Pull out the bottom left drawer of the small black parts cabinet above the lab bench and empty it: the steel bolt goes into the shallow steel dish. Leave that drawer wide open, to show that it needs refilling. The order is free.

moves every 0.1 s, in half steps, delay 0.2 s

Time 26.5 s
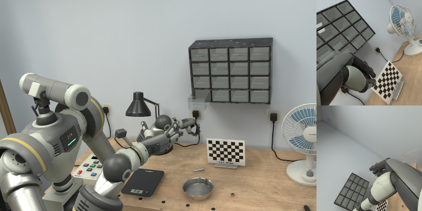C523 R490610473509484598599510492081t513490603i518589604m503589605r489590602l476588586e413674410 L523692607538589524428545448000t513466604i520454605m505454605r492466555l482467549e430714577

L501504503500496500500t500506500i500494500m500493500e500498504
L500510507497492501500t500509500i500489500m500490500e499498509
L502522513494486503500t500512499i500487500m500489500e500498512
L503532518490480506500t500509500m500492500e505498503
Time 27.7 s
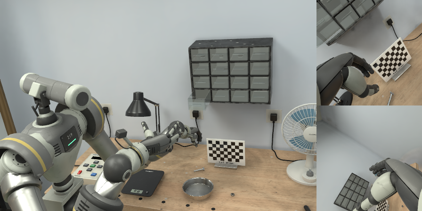C523 R490610473509484598599510492081t513490603i518589604m503589605r489590602l476588586e413674410 L525711618521596519455526415025t513480604i520442605m506442605r492466556l482467550e435713577

L503548530487466506500
L504548528486468508500
L503548530484468507500
L504548533485468505500
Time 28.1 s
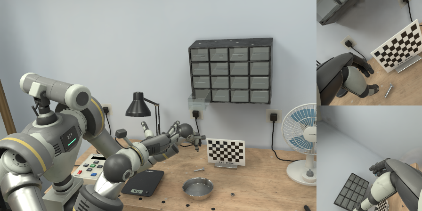C523 R490610473509484598599510492081t513490603i518589604m503589605r489590602l476588586e413674410 L525721625512598513476516404025t513480604i520442605m506442605r492466556l482467550e441710576

L505550531487468506500
L503550530487466506500
L503552527487470506500
L504554525488474505500
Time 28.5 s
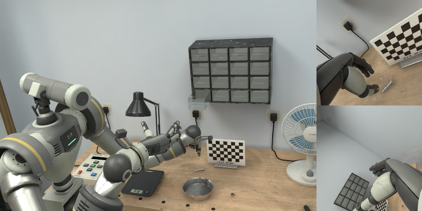C523 R490610473509484598599510492081t513490603i518589604m503589605r489590602l476588586e413674410 L526732631505600505500505400025t513480604i520442605m506442605r492466556l482467550e450706576

L501556522491480504500
L500558516495486504500
L500558512
L500558507500498500500
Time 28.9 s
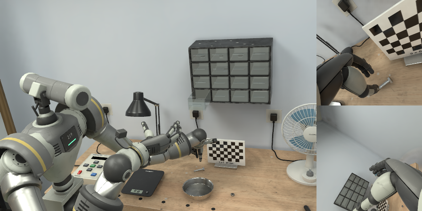C523 R490610473509484598599510492081t513490603i518589604m503589605r489590602l476588586e413674410 L526744636501600497518497402025t513480604i520442605m506442605r492466556l482467550e457701579

L500550504
L501540503
L502524501
hold
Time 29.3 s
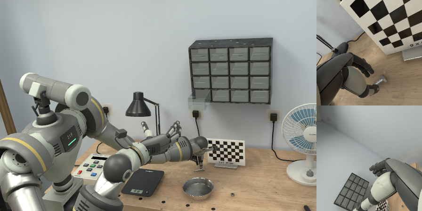C523 R490610473509484598599510492081t513490603i518589604m503589605r489590602l476588586e413674410 L526756637500600497520497402025t513480604i520442605m506442605r492466556l482467550e459698582

hold
hold
L498504499500504500500
L497510501500508500500
L497512501500508500500
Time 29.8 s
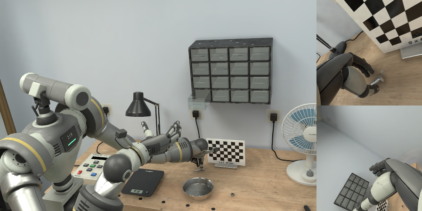C523 R490610473509484598599510492081t513490603i518589604m503589605r489590602l476588586e413674410 L527758637501600497520497402025t513480604i520442605m506442605r492466556l482467550e460698582

L499510502
L500510500
L500508500
L500506500
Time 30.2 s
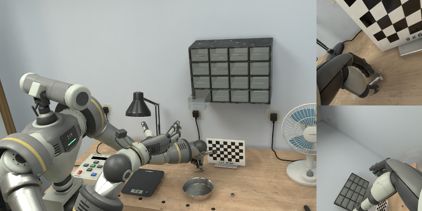C523 R490610473509484598599510492081t513490603i518589604m503589605r489590602l476588586e413674410 L526760637500600497515497401025t513480604i520442605m506442605r492466556l482467550e458699583

L499504502
L499504502
L500506500
L500508500
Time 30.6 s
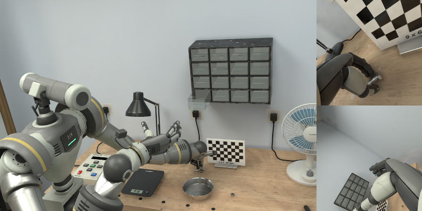C523 R490610473509484598599510492081t513490603i518589604m503589605r489590602l476588586e413674410 L526761637500600497515497401025t513480604i520442605m506442605r492466556l482467550e459698583

hold
L500500500i501498501m500500501
Lm500499501
hold
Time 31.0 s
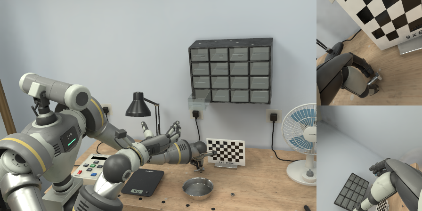C523 R490610473509484598599510492081t513490603i518589604m503589605r489590602l476588586e413674410 L526762638501600497515497401024t513480604i519444605m505443604r492466556l482467550e459698583

hold
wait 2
L499502497506500501500t500498500i500502500m500502500
L500502496512500503500t500495500i500505500m500505500
Lt500495500i500506500m500505500
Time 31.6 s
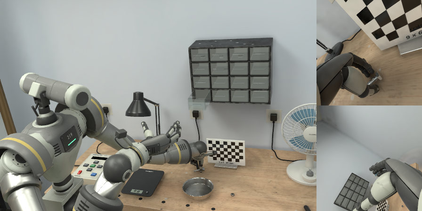C523 R490610473509484598599510492081t513490603i518589604m503589605r489590602l476588586e413674410 L526762638500600497515497401025t513480604i520442605m505442605r492466556l482467550e459698583

Lt500495500i500506500m500505500
Lt500495500i500506500m500505500
L499502502t500495500i500506500m500505500
Lt500494500i500506500m500506500
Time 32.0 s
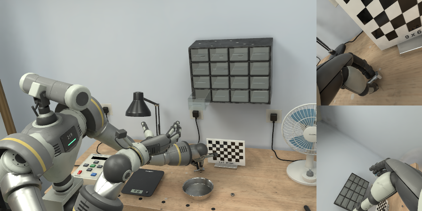C523 R490610473509484598599510492081t513490603i518589604m503589605r489590602l476588586e413674410 L526761637499600503515503401015t513476605i520448606m505447605r492466556l482467550e459699582

Lt500494500i500507500m500506500
Lt500498499i499501499
Lt500493497i498504498m500502498r500500499
Lt501487496i498505498m499504497r500500498l500500498
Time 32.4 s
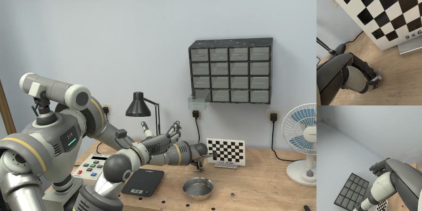C523 R490610473509484598599510492081t513490603i518589604m503589605r489590602l476588586e413674410 L526761637500600502515503401006t513473606i521454606m506453606r492466556l482467550e458699582

Lt501484495i499507498m499505497r500500497
Ll501500498
Li498507497m500506497r500500498l501500498
Lr500500498
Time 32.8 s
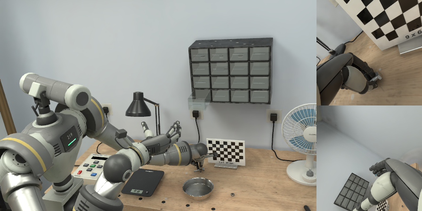C523 R490610473509484598599510492081t513490603i518589604m503589605r489590602l476588586e413674410 L526762637499600502515502401005t513471605i520454606m505453605r492466554l482467549e458699582

Lr500500498l500500498
hold
Lr500500498l500500498
hold
L500498500
L500496500r500499498l500499499
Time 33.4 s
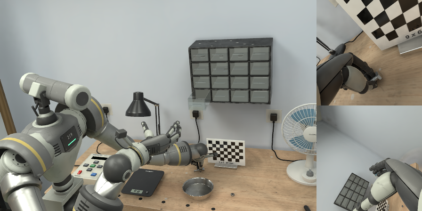C523 R490610473509484598599510492081t513490603i518589604m503589605r489590602l476588586e413674410 L526762637499600502515502401005t513471605i520454606m506454605r492466550l482467545e458699582

L500492500
L500488500
L500476500
L500464500
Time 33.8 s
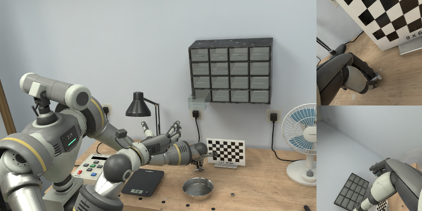C523 R490610473509484598599510492081t513490603i518589604m503589605r489590602l476588586e413674410 L526760637499600502515503401005t512471605i520454606m506454605r492466548l482466544e458699582

L500444500
L501428498503500499500m499506497r499499499l500499499
L500422488505506499500
L497430473510512499500
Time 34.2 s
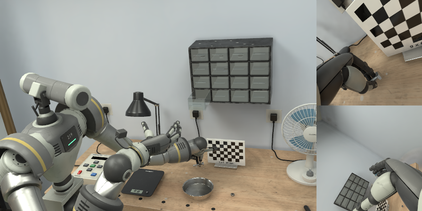C523 R490610473509484598599510492081t513490603i518589604m503589605r489590602l476588586e413674410 L526751637500600503515503401005t512471605i520454606m506454605r492465548l482466544e457700581

L492456454515520497500
L492484442521524496500
L491502437524526495500e435538487
L492506435524528495500e430532512
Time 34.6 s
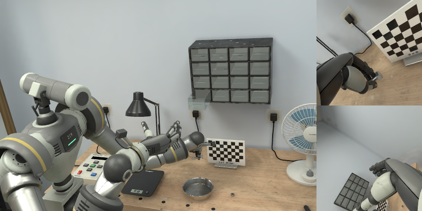C523 R490610473509484598599510492081t513490603i518589604m503589605r489590602l476588586e413674410 L525739630502599512504511401005t512471605i520454606m505454605r491465547l482465543e451705576

L489510436524528495500e433526519
L491510437524528495500e440520511
L492508435524528495500e448516518
L490508434522528494500e452512518
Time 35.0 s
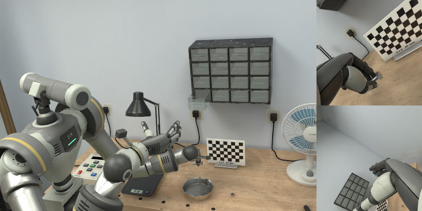C523 R490610473509484598599510492081t513490603i518589604m503589605r489590602l476588586e413674410 L523740617510595528485530406005t512471605i520454606m505454605r491465547l482465543e437712576

L489510436522528494500e455510509
L491510437521528496500e461508500
L492508442521524496500e468508500
L492506451518522497500
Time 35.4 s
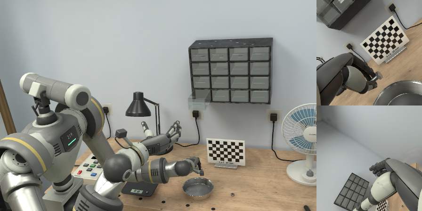C523 R490610473509484598599510492081t513490603i518589604m503589605r489590602l476588586e413674410 L522741603521589541468546417005t512471605i520454606m505454605r491465547l482465543e427715579

L494506464514516496500
L497504477508510498500
L498502487504506500500
hold
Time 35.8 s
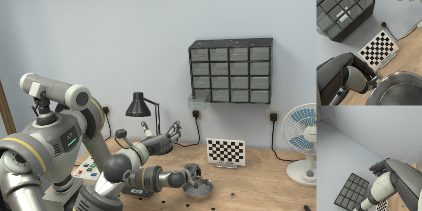C523 R490610473509484598599510492081t513490603i518589604m503589605r489590602l476588586e413674410 L520742594530583548458556429005t512471605i520454606m505454605r491465547l482465543e421716579

hold
hold
hold
L502508501
L502520501
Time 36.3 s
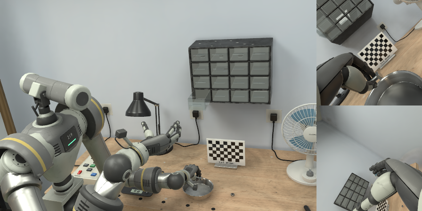C523 R490610473509484598599510492081t513490603i518589604m503589605r489590602l476588586e413674410 L520743593530582548457557430005t512471605i520454606m505454605r491465547l482465543e420716579

L501532498
L500540496
L500544496e511496504
L501542498e514496508
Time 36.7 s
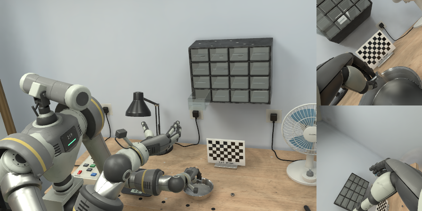C523 R490610473509484598599510492081t513490603i518589604m503589605r489590602l476588586e413674410 L521748593530582548457557430005t512471605i520454606m505454605r491465547l482465543e420716578

L502534501e512496507
L499524497e510498506
L499512497
L500504500500500500500i499506498r500499500
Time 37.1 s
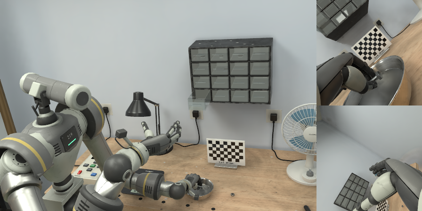C523 R490610473509484598599510492081t513490603i518589604m503589605r489590602l476588586e413674410 L521756592530582548457557430005t512471605i520454606m505454605r491465547l482465543e423716579

L500502500
hold
Lt501490497i499505498m499505497
L500500500t500497499i500502499m500502499
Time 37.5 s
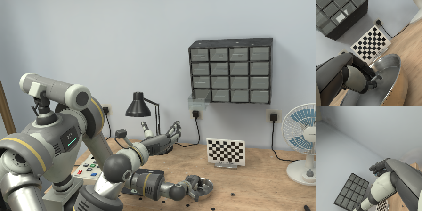C523 R490610473509484598599510492081t513490603i518589604m503589605r489590602l476588586e413674410 L521757592530582548457557430004t512471605i520454606m506453605r491464547l482465543e423715580

L500498500t500501500i499500500m501500500
L500494500t500501500i500499500m501500500
L500490500t500501500m500499500
L500482500t500501500i500499500
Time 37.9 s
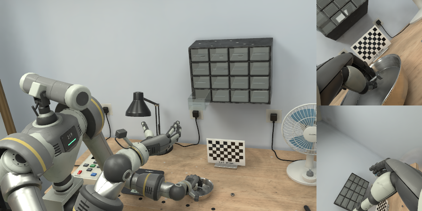C523 R490610473509484598599510492081t513490603i518589604m503589605r489590602l476588586e413674410 L521756592530582548457557430007t512472605i520453606m506452606r491464547l482465543e423716580

L500472500t500503500i500497500m499497500
L499456497t500506500i500492500m500493500r500500501l500501502
L496442495501500498500t501508500i500490500m500490500r500503503l500502504
L495426492504500498500t501510500i500489500m500489500r500502505l500501503
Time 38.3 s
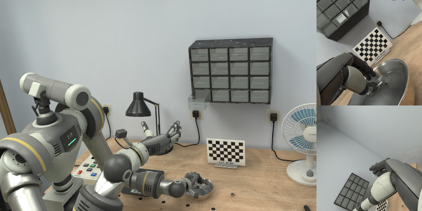C523 R490610473509484598599510492081t513490603i518589604m503589605r489590602l476588586e413674410 L521752592530582548457557430012t512475605i520450606m505450606r491464547l482465543e423716580

L493416491506500497500t501510500i500489500m500489500r500501503
L493410489510500494500t500511500i500489500m500489500r500500502l501500501e501498510
L493414489513500494500t500511500i500489500m500489500r500500502l501500501e505498512
L494426490511500493500t500511499i500489499m500490499l500500501e506498506
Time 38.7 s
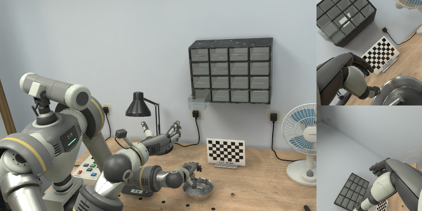C523 R490610473509484598599510492081t513490603i518589604m503589605r489590602l476588586e413674410 L519735590532580551458560432037t513486605i520436606m506436606r491466552l481467546e421716581

L496438491509498493500t500510499i500490499m500491499r500500502l500500501e506498501
L497454494506498497500t500506500r500500502l500500501
L498472496504500498500t500502500i500497500l501500501
L498486499l500500501
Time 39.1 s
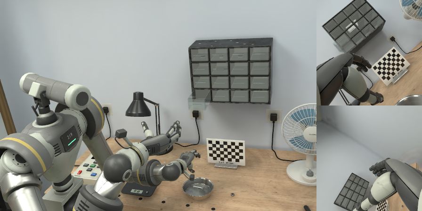C523 R490610473509484598599510492081t513490603i518589604m503589605r489590602l476588586e413674410 L518719588535574557461567436063t513499604i520423605m506423605r491466554l482467548e422715583

Lr500500501l500500501
Ll500500501
hold
hold
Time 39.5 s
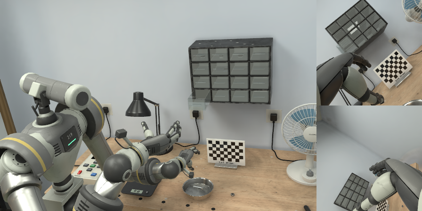C523 R490610473509484598599510492081t513490603i518589604m503589605r489590602l476588586e413674410 L518717588536574557462568437065t513500604i520421605m506422605r491466555l482467549e422715583

hold
hold
hold
hold
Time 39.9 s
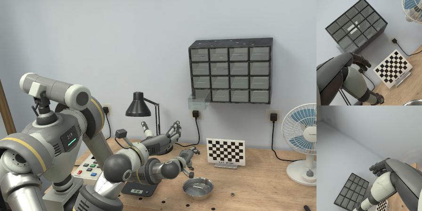C523 R490610473509484598599510492081t513490603i518589604m503589605r489590602l476588586e413674410 L518717588536574557462568437065t513500604i520421605m506422605r491466556l482467550e422715583

hold
hold
hold
hold
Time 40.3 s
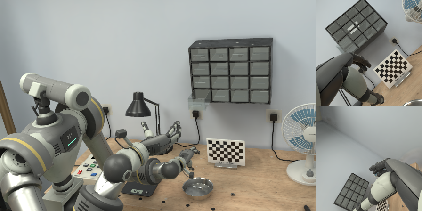C523 R490610473509484598599510492081t513490603i518589604m503589605r489590602l476588586e413674410 L518717588536574557462568437065t513500604i520421605m506422605r491466556l482467550e422715583

done
